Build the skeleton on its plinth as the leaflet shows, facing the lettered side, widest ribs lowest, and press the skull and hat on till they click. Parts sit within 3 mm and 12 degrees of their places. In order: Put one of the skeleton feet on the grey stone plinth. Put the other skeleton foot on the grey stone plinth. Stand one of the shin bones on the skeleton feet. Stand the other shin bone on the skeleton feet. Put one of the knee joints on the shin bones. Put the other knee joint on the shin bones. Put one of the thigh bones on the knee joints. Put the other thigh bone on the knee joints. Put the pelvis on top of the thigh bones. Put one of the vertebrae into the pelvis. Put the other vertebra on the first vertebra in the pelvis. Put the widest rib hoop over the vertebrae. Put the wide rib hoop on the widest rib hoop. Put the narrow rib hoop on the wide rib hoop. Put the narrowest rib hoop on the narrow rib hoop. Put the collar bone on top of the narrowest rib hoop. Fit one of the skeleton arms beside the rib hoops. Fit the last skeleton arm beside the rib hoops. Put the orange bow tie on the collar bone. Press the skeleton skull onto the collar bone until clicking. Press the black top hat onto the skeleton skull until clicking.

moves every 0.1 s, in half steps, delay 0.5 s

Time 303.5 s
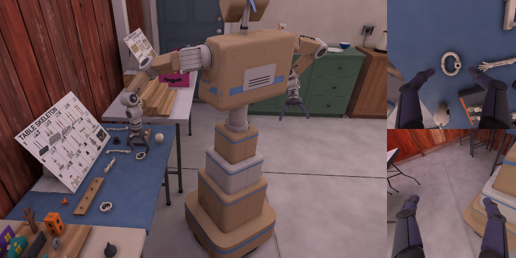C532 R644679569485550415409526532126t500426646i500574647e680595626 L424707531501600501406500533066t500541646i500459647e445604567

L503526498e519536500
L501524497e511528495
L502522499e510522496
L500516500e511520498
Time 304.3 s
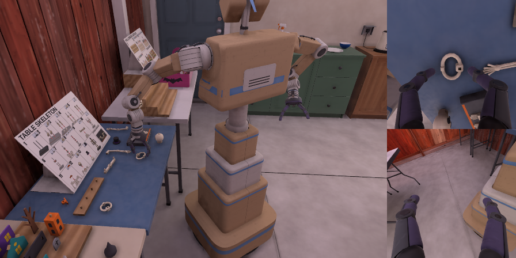C532 R644679569485550415409526532126t500426646i500574647e680595626 L425714531500600500406500534066t500541646i500459647e448610567

L500500500
hold
Lt500495500i500505500
L499500498
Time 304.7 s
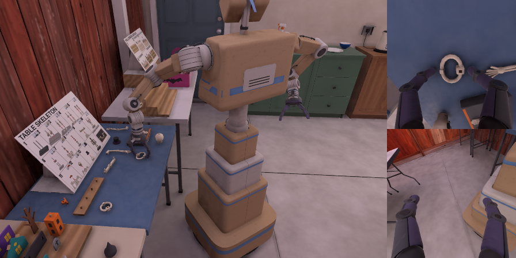C532 R644679569485550415409526532126t500426646i500574647e680595626 L425715531500600500406500534065t500541646i500459646e450613567

L496502498t500495500
Lt500495500i500505500
Lt500495500
Lt500495500
Lt500495500i500505500
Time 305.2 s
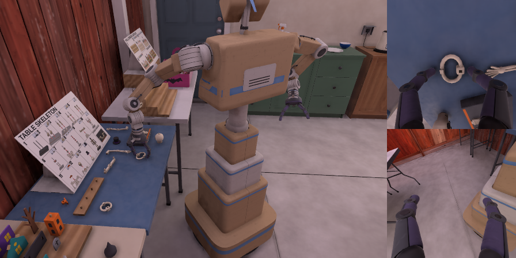C532 R644679569485550415409526532126t500426646i500574647e680595626 L425716531501600500406500534060t500538646i500461646e450613566

Lt500495500
Lt500495500i500505500
Lt500495500i500500501
Lt500495500
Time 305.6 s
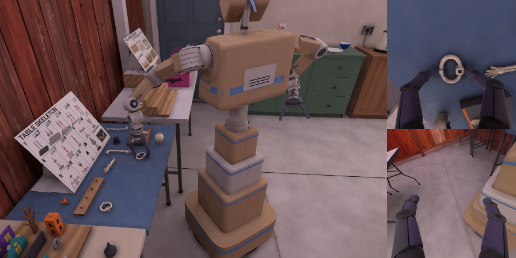C532 R644679569485550415409526532126t500426646i500574647e680595626 L425716531501600500406501534054t500533646i500462646e450613566

L502500499t500496499i500506499
L502486499t500491497i500517497
L500468500t500485495i500527493
L499444506t500484494i500527492
L499426510t500482494i500528492
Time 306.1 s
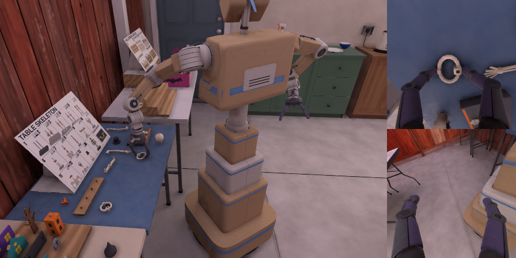C532 R644679569485550415409526532126t500426646i500574647e680595626 L424715531500600500406500534047t500528646i500464646e450613566

L497410518
L497402525
L495398529499496498500
L493398530499494498500e506406529
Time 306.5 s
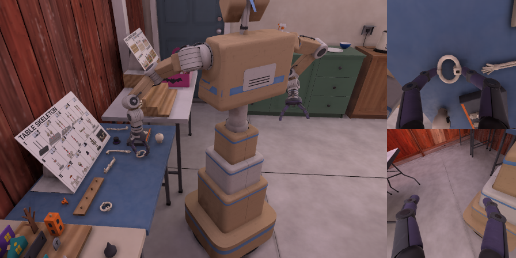C532 R644679569485550415409526532126t500426646i500574647e680595626 L424711532500600500406500534043t500526646i500466646e450611568

L493398530497492499500e510394524
L496398531497490499500e522402524
L497400533494490499500e536414524
L495402534494490499500e539424518
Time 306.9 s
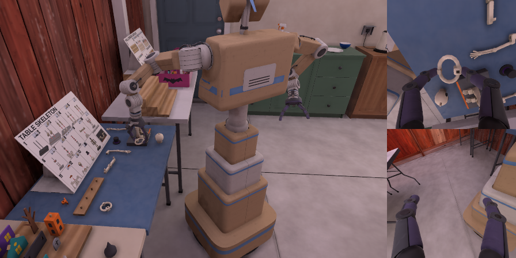C532 R644679569485550415409526531126t500426646i500574647e680595626 L424691537499600500406499534043t500526646i500467646e450599574

L493402535494488499500e540412508
L492400536497486499500e540408501
L491402539499486498500e536422494
L490404541501488497500e530430488
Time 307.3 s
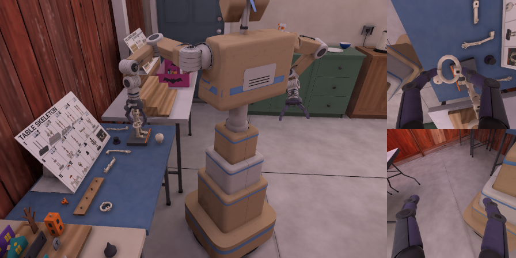C532 R644679569485550415409526532126t500426646i500574647e680595626 L422669544499600498404499527043t500526646i500467646e453578580

L489408547505486497500e527422476
L487416555508486497500e521428470
L487442562506486499500e512456478
L485470566504486500500
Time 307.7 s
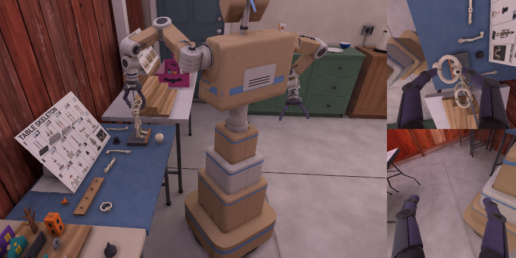C532 R644679569485550415409526532126t500426646i500574647e680595626 L421648552499600496402500518043t500526646i500467646e463559583

L483492556504492500500
L485506540
L489510524
L494510513
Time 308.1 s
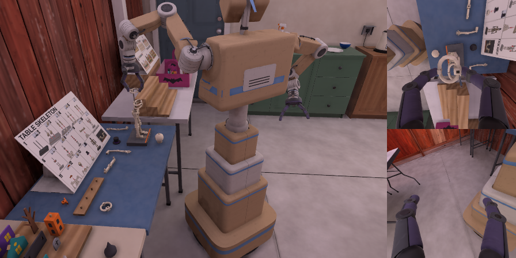C532 R644679569485550415409526532126t500426646i500574647e680595626 L419629564500600499400500508043t500526646i500467646e469544578

L496508505
L498506501
L499504498
hold
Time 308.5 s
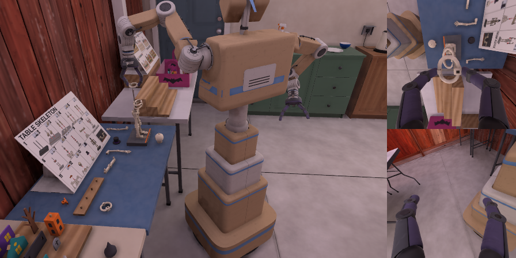C532 R644679569485550415409526532126t500426646i500574647e680595626 L416628575501600500400501503043t500526646i500467646e468542577

hold
hold
hold
hold
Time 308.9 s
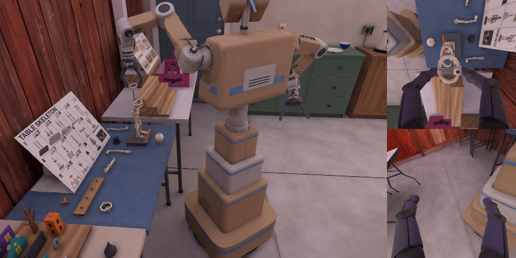C532 R644679569485550415409526532126t500426646i500574647e680595626 L415630577501600501400500503043t500526646i500467646e467543577

L500498496
hold
L500498496
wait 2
L509502499499498498500
L517504501
L513506501497498499500
L507506500
L502506499
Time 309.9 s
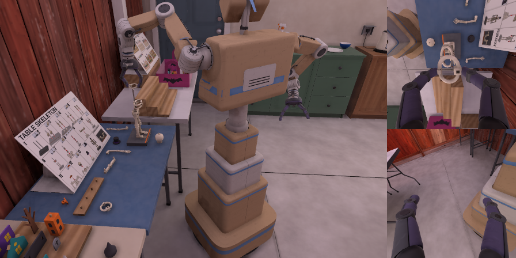C532 R644679569485550415409526532126t500426646i500574647e680595626 L415630577500600501400500503043t500526646i500467646e467544577

L500504496
L500502496
L500504496
L499506498
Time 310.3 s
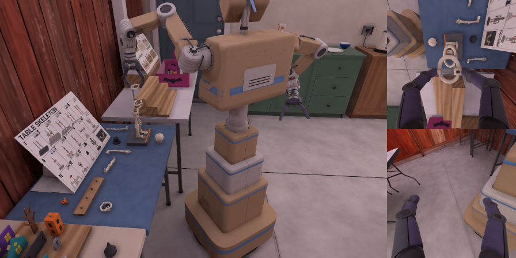C532 R644679569485550415409526532126t500426646i500574647e680595626 L417632577501600499400501502043t500526646i500467646e469544579

L499506498
L500506496
L500504496
hold
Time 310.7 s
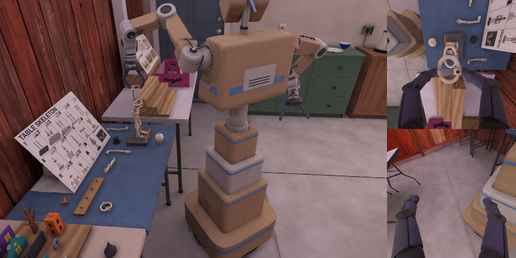C532 R644679569485550415409526532126t500426646i500574647e680595626 L418633577501600499400501502043t500526646i500467646e469545579

hold
hold
hold
hold
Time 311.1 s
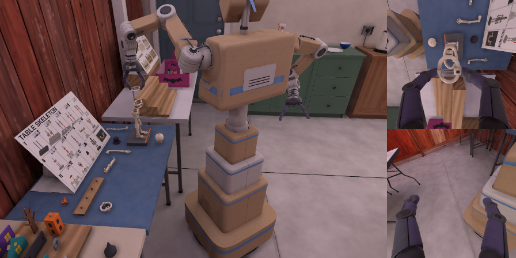C532 R644679569485550415409526532126t500426646i500574647e680595626 L418635577501600499400501502043t500526646i500467646e469546580

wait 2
L498514497502500499500
L498530497
L499542498
L501548497
L500546496500502500500
L500538496
L501528497
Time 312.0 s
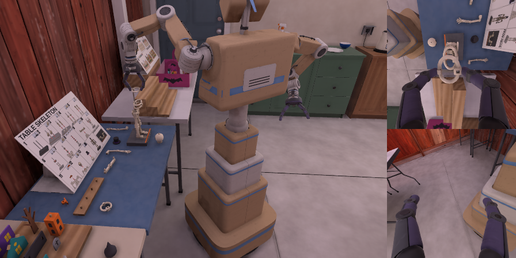C532 R644679569485550415409526532126t500426646i500574647e680595626 L417637577502600500400502502043t500526646i500467646e468547580

L501518497
L498512497
L498508497
hold
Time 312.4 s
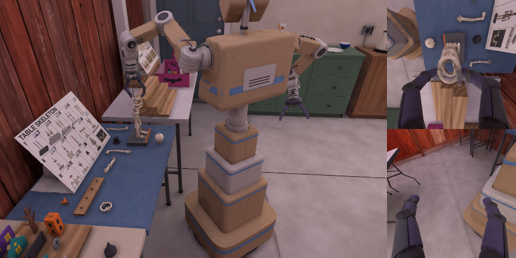C532 R644679569485550415409526532126t500426646i500574647e680595626 L417647577502600499400502503043t500526646i500467646e466553582

L501500497
hold
hold
hold
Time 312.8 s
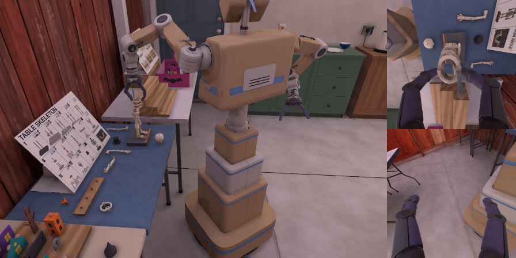C532 R644679569485550415409526532126t500426646i500574647e680595626 L417652577502600500400502503043t500526646i500467646e465557583

Lt500491498i500514498
Lt500501500i500501500
Lt500502500i500498500
Lt500504500i500496500
Lt500514500i500490500
Lt500514500i500490500
Lt500510500i500496500
Lt500503500i500501500
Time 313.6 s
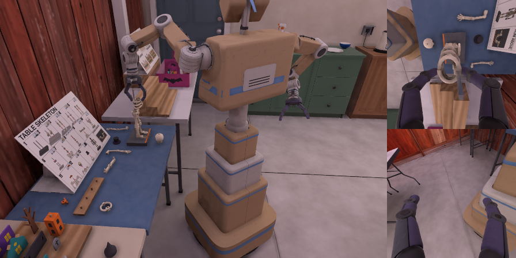C532 R644679569485550415409526532126t500426646i500574647e680595626 L418652577502600500400502503045t500528646i500465646e465557583

L499492494i500503500
L499480487
L498474478502510499500
L496474472504524500500
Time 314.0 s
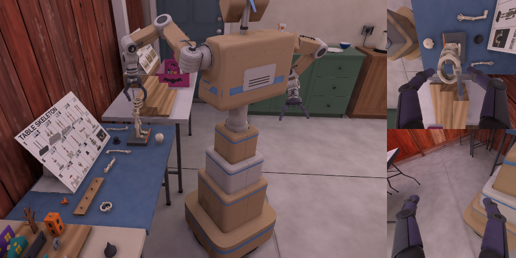C532 R644679569485550415409526532126t500426646i500574647e680595626 L418652577502600499400502503069t500542646i500456646e465557583

L494482461506536499500
L493496448508546497500
L490510438508550497500
L485520431508554497500e446514470
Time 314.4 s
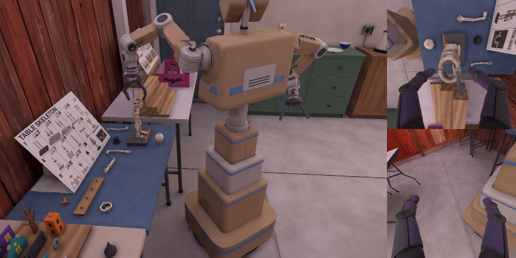C532 R644679569485550415409526532126t500426646i500574647e680595626 L417649575502600500400502506067t500542646i500459646e465555582

L486528429507554496500e441504459
L488532427508558495500e436516455
L487532426507560493500e439528455
L486536421506562494500e438528447
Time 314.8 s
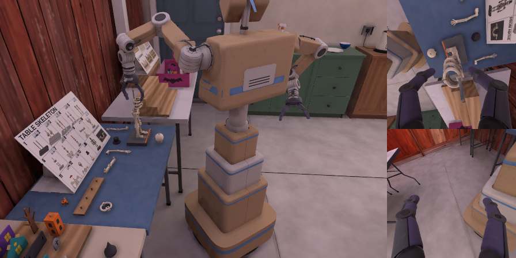C532 R644679569485550415409526532126t500426646i500574647e680595626 L416647567503600504406502533067t500542646i500459646e462554580

L488538416506566494500e443534446
L487538411505570492500e447546446
L486540405504574491500e450544439
L487540407504572491500e458542441
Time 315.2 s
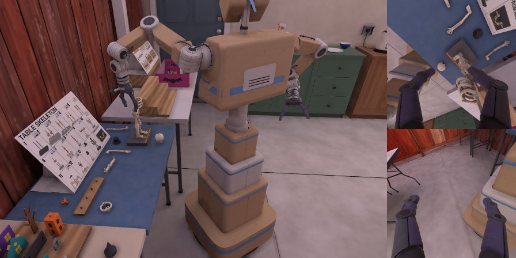C532 R644679569485550415409526532126t500426646i500574647e680595626 L414654552510599507428502569067t500542646i500459646e449557572

L488540406501574490500e468556452
L490540405499576491500e477564460
L492538404497574492500e484566467
L494538407496574493500e490560476
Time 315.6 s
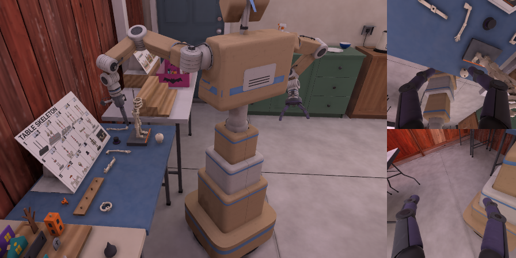C532 R644679569485550415409526532126t500426646i500574647e680595626 L411663533519598504472502596067t500542646i500459646e436565560

L493538405496576493500e499564479
L493538405494576494500e502566485
L494538404492576495500e507570489
L493538403492576495500
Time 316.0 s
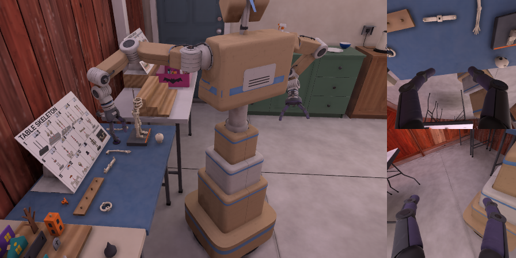C532 R644679569485550415409526532126t500426646i500574647e680595626 L409672512526596492527501596067t500542646i500459646e428577548

L494538404491574496500
L497540405490574499500
L498540407491574501500
L497542405491574501500
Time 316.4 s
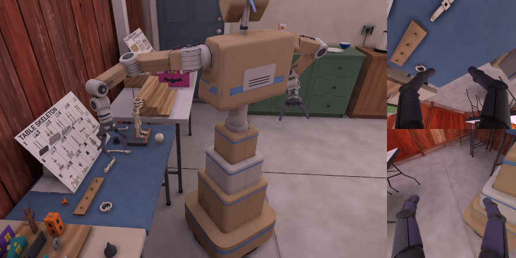C532 R644679569485550415409526532126t500426646i500574647e680595626 L408681491521594474575501566066t500542646i500459646e427591542

L498542407491572501500
L500542413490570504500e546580453
L498538426492564505500e559582451
L499532442494554506500e563574454
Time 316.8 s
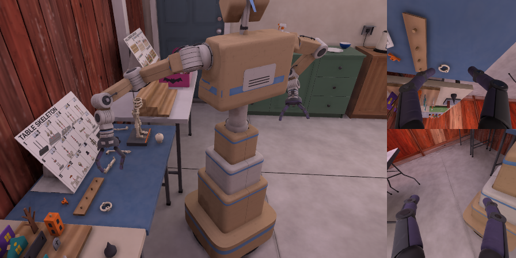C532 R644679569485550415409526532126t500426646i500574647e680595626 L406692467502591459600501508066t500542646i500459646e433612536

L502526458496544505500e557556460
L502520473498536504500e549542472
L501514487499526506500e535528485
L503510493498518504500e526520493
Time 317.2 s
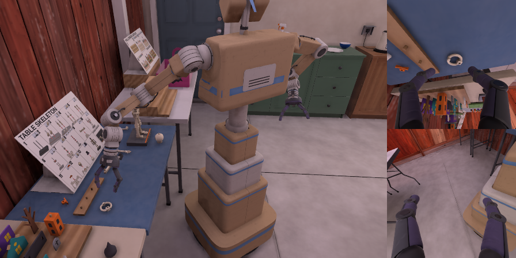C532 R644679569485550415409526532126t500426646i500574647e680595626 L405700449482589457592500462066t500542646i500459646e439624528

L501506497499510503500e518512496
L500508500
L500506500
hold
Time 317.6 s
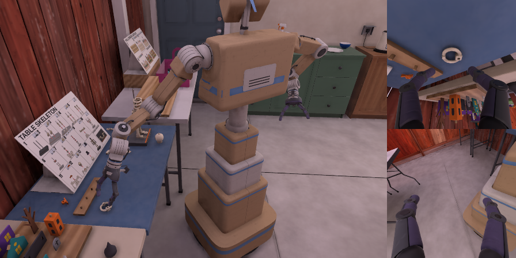C532 R644679568485550415409526532126t500426646i500574647e680595626 L404705441468587463576500435066t500542646i500459646e451637519

hold
hold
hold
hold
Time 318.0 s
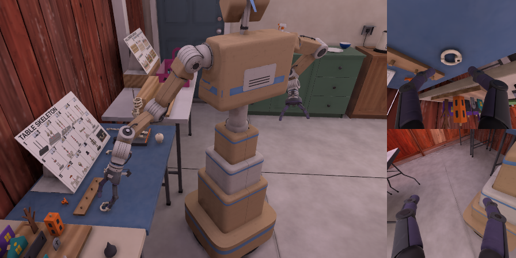C532 R644679569485550415409526532126t500426646i500574647e680595626 L405708440464586465572501430066t500542646i500459646e455640517

L501498502
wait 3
L500510500
L499522498499502498500
L501526497
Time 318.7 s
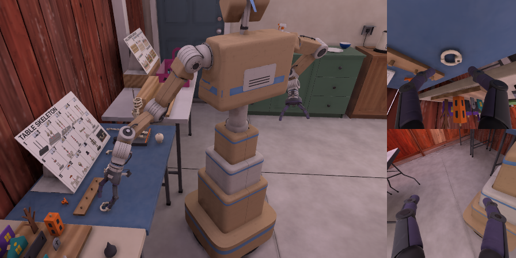C532 R644679569485550415409526532126t500426646i500574647e680595626 L405708440464586464572501430066t500542646i500459646e455640518

L502524499
L501520502
L500514500
L502510499
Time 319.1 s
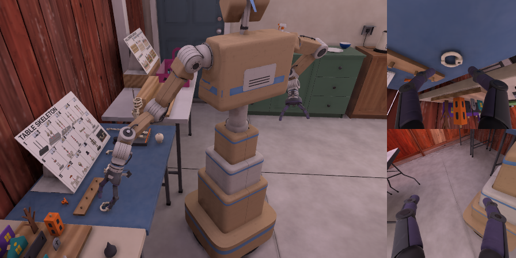C532 R644679569485550415409526532126t500426646i500574647e680595626 L404709440464586464571501430066t500542646i500459646e455640517

L502506499
hold
L500502500500500500500
hold
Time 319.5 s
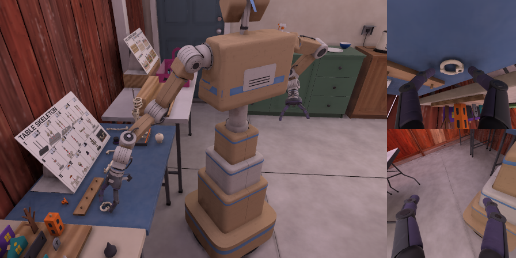C532 R644679569485550415409526532126t500426646i500574647e680595626 L404715440464586464571500430066t500542646i500459646e456640515

hold
L502504499t500495500i500505501
L501504497
Lt500495500
Lt500495500i500505500
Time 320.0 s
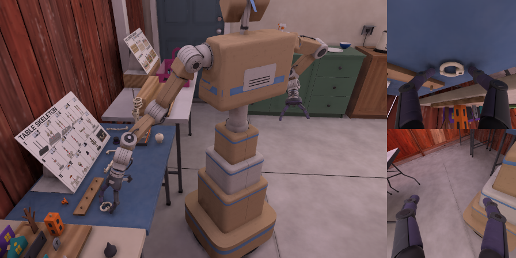C532 R644679569485550415409526532126t500426646i500574647e680595626 L404716440464586464571501430066t500542646i500459646e456640515

Lt500495500i500505500
Lt500495500
Lt500495500i500499500
Lt500495500i500499500
Lt500495500
Lt500495500
Lt500495500
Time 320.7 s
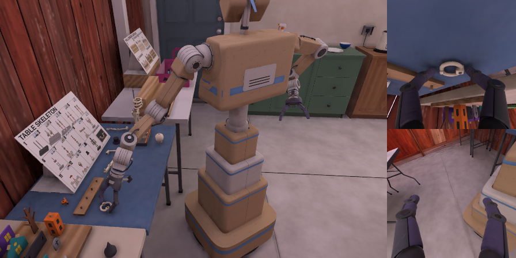C532 R644679569485550415409526532126t500426646i500574647e680595626 L404715440464586464571501430057t500535646i500461647e456640514

Lt500495500
Lt500495500
Lt500495500
Lt500494500
Lt500494500
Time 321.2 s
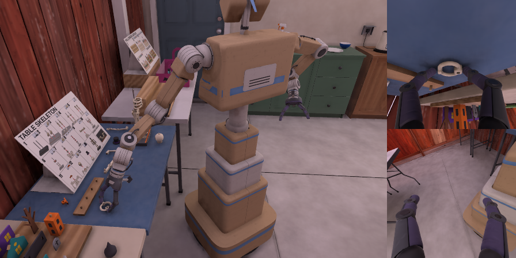C532 R644679569485550415409526532126t500426646i500574647e680595626 L404715440464586464571500430053t500530646i500460646e456640514

Lt500494499
Lt500497499i500504500
Lt500491497i500515498
Lt500485494i500525495
L500500504t500483493i500529493
